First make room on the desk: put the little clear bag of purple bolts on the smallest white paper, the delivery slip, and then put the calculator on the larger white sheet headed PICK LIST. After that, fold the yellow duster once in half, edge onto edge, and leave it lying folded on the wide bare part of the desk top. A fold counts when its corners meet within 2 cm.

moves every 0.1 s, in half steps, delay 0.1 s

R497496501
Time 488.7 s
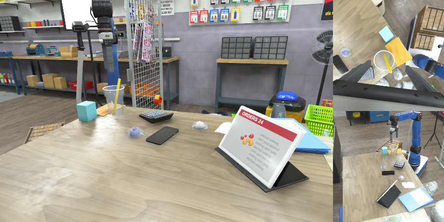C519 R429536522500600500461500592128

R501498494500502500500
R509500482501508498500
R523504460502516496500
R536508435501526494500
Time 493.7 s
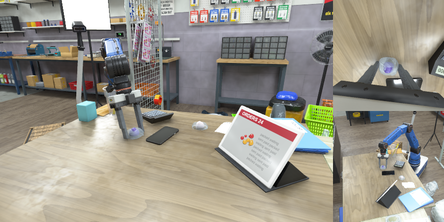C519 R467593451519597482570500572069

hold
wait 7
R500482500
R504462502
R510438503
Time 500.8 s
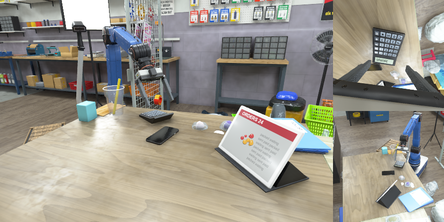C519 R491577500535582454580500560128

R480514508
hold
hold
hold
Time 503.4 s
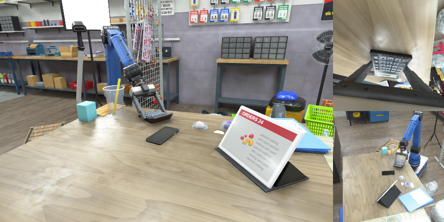C519 R487591499542568440582500558109

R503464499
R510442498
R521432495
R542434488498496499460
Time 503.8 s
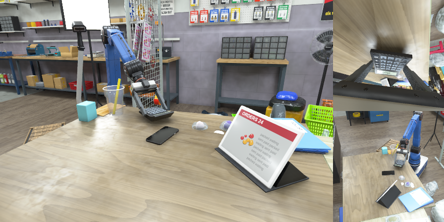C519 R489582499542568440582500558111

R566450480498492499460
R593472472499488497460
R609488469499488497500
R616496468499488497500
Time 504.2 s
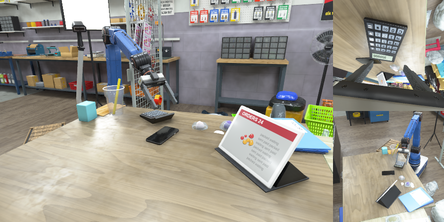C519 R506576493546568443578500563110

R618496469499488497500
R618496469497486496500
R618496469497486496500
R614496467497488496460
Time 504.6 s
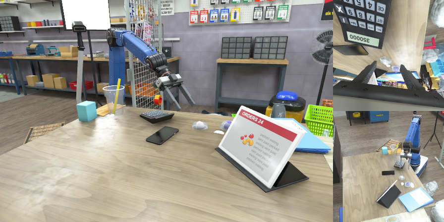C519 R530576486551567447572500569071

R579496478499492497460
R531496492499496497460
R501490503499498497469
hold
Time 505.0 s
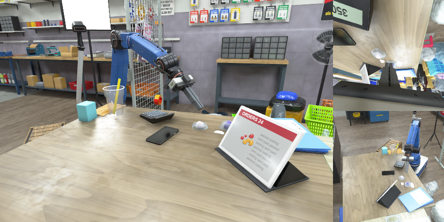C519 R540576484554567448570500572000

hold
R482494504502502501540
R462490512503504504540
R431484520504506505540
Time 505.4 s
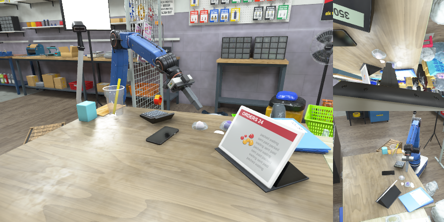C519 R537576484552568449570500571010

R407482528506508505540
R381478533509510509540
R370478538511510510540
R363480539511512510540
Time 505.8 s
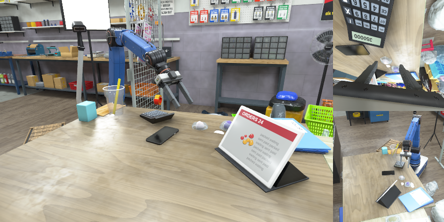C519 R516573491546573449575500567090

R367486539511512510538
R380508535511512510500
R399530529511512510500
R432540519510510507500
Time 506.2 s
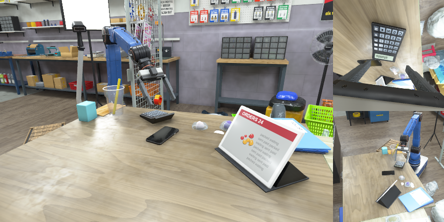C519 R492575498538578451580499561128

R458532512506506505500
R479518505
hold
hold
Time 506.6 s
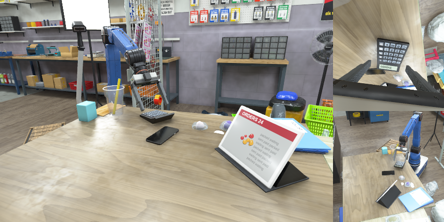C519 R487580500535581452581500558128

hold
R502506496488500492500
R504518493475500483500
R503534495475500483500
R499544497484500487500
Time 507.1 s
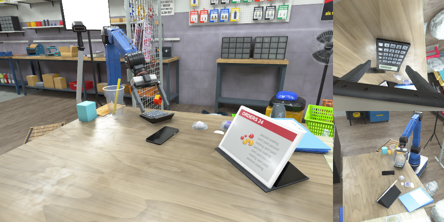C519 R488582499540573444581500559128

R499544497492500494500
R496532498
R497516501
R497504501
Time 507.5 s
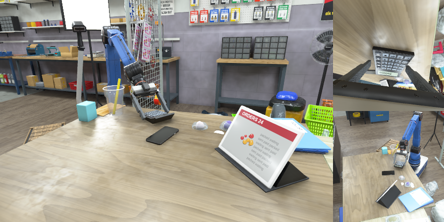C519 R488591498543568441581500559128

hold
R499496502500500500460
R499496502500500500460
R497496501500500500460
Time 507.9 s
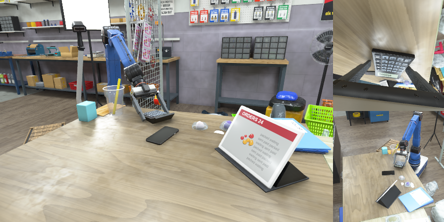C519 R488591498543568441581500559128

R497496501
R497496501500500500460
R499496502500500500490
R497496501500500500490
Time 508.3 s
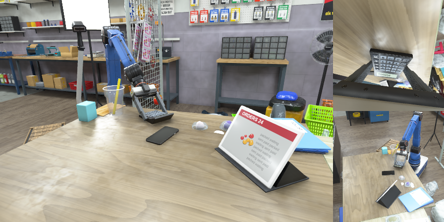C519 R488591498543568441581500558109

R497496501500500500490
hold
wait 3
R500482500
R503464499
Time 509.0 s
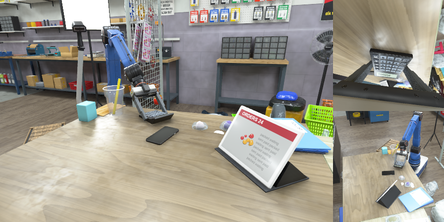C519 R488591498543568441581500558109

R510442498
R519430494
R542434488498496499500
R566448480499492497500
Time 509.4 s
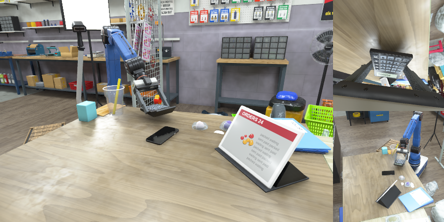C519 R493579497543568441581500559109

R593470474499490497500
R608484470497488496500
R617496471496486498500
R615496470497488496500
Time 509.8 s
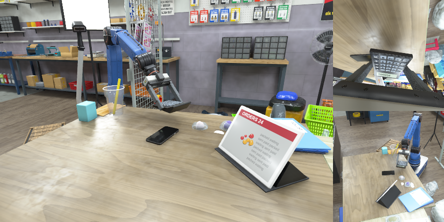C519 R513576491548568444576500565109

R615496470499488497500
R616494468499488497500
R616494468497488496500
R618494469497488496500
